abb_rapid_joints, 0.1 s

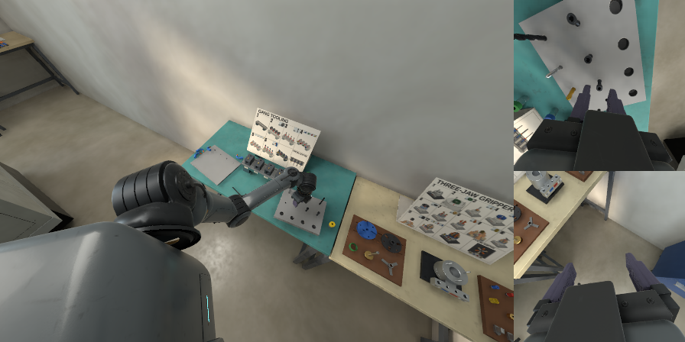R joints -3 11 -4 112 1 -72 8, 531 -294 1105, 61 -11 -79, -4 -99 11, 94. L joints 15 9 21 70 -51 -86 -39, 483 384 951, 0 0 -100, -92 -38 0, 33. Torso joints 678. Base. Head 76 56. Camera 177 69 1800, 14 55 -83, 97 -24 0
T_ROB_R: MoveAbsJ [-2.9,11.4,-3.5,111.9,0.6,-71.5,7.6], vmax, fine, tool0;
T_ROB_R: g_MoveTo 94.0;
T_ROB_L: MoveAbsJ [15.2,9.3,20.6,70.3,-51.4,-86.3,-38.6], vmax, fine, tool0;
T_ROB_L: g_MoveTo 33.2;
Set_torso [678.2];
Set_base [0.0,0.0,0.0];
Set_head [76.0,55.7];

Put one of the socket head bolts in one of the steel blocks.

T_ROB_L: MoveAbsJ [14.9,11.1,17.5,67.7,-49.1,-82.5,-38.5], vmax, fine, tool0;
T_ROB_L: g_MoveTo 27.4;
